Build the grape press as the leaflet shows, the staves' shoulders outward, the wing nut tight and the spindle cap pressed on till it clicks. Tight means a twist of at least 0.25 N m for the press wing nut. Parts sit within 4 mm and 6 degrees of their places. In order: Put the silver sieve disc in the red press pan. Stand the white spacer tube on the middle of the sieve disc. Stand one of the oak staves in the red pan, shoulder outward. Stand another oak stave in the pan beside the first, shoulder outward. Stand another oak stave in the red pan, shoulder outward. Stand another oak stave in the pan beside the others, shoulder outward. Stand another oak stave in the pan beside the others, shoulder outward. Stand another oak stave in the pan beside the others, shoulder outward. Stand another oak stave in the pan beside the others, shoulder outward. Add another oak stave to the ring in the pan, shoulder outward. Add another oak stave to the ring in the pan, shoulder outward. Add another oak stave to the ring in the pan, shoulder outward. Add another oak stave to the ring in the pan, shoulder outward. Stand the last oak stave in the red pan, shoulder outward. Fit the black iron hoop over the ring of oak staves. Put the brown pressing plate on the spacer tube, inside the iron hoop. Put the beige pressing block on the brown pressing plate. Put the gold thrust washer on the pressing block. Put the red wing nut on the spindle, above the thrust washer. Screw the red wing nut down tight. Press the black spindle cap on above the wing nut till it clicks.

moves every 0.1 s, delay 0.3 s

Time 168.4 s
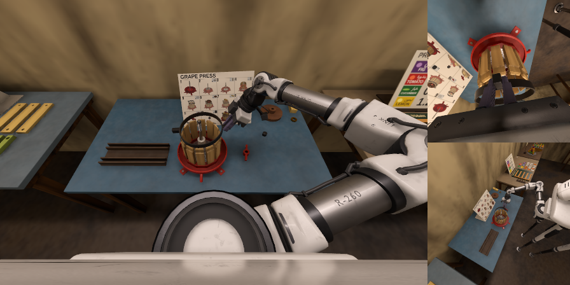C555 R510620354450587499500500400015e582551276 E500554

R497510499500500509500
R498511499500501507500
R498511500
R499511500
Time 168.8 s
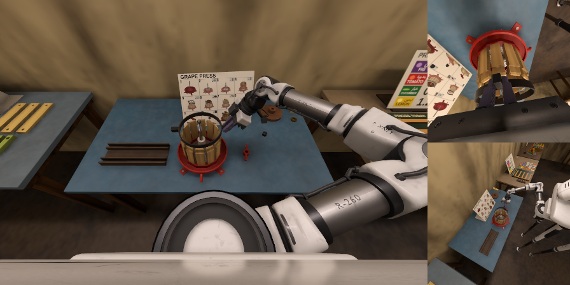C555 R510622354444583500500500400015e584558275 E500554

R499513499500499502500
R500514499
R500513499
R500509499
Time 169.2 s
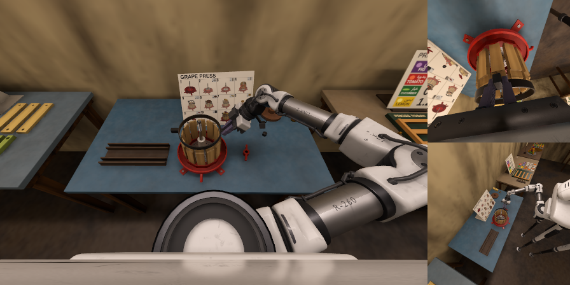C555 R509628354441581501499500400015e584561275 E500554

R500505499
hold
hold
R500500500
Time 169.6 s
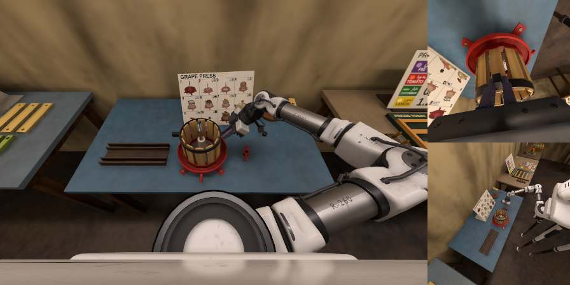C555 R509632354441581500500500400015e585563276 E500554

R500501500500500500534
hold
R499501500
hold
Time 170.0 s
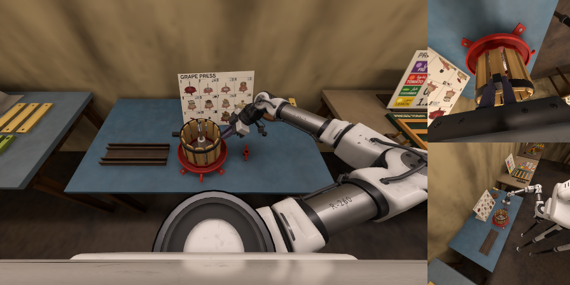C555 R509633354441581500500500400015e585563276 E500554

hold
hold
R502497500
R509485500
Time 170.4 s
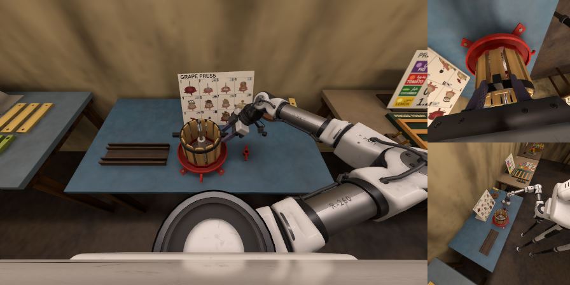C555 R509633354441580500500500400049e585564276 E500554

R517471500
R517462499
R512464498
R505477499
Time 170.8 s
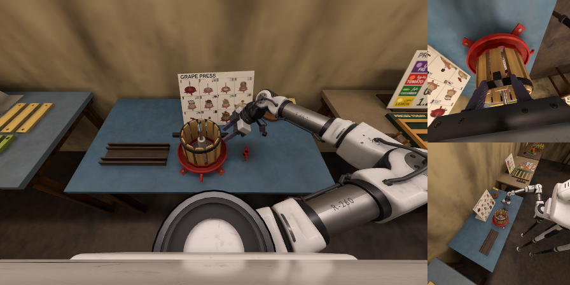C555 R512627354441580501500500400049e585561273 E500554

R502491500
hold
hold
hold
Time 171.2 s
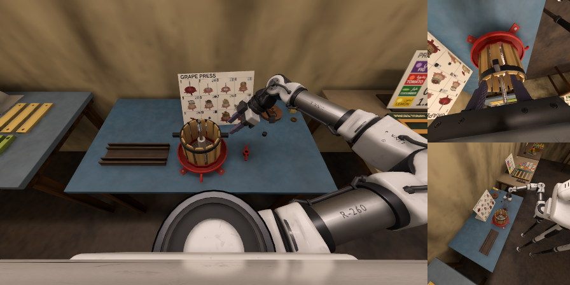C555 R515617353441581501500501400049e585556271 E500554

B502498500
B506494500
B514487500
B522480499
B529473499
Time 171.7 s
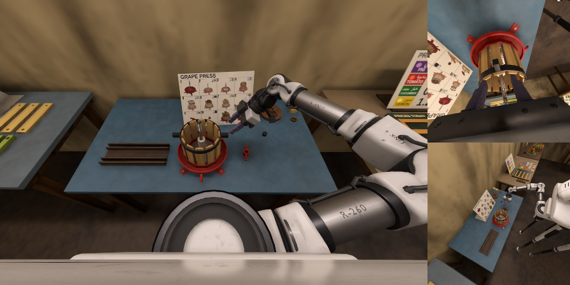C555 R516617353441580501500501400049e586557271 E500554

B535467499
B540463500
B544459499
B546457499
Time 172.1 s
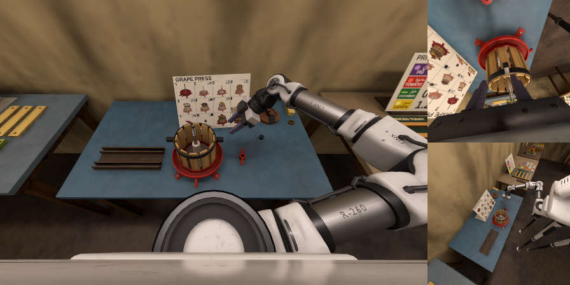C555 R516617353441580501500500400049e587557272 E500554

B548456499
B548456499
B546458499
B543460499
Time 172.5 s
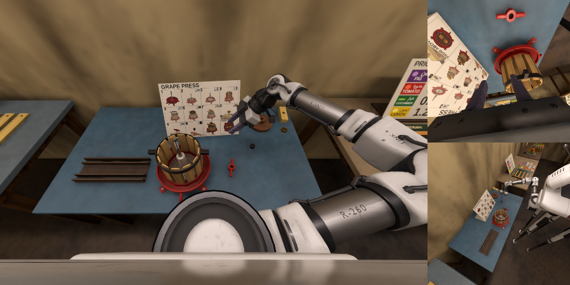C555 R515617353441580500500500400049e587557273 E500554

B539464499
B534468499
B528474500
B521481500
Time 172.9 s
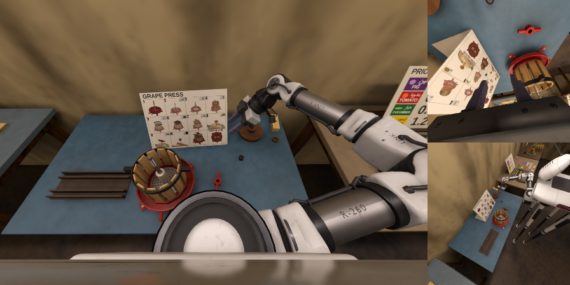C555 R515617353441580500500500400049e587557272 E500554

B513488500
B506495500
hold
hold
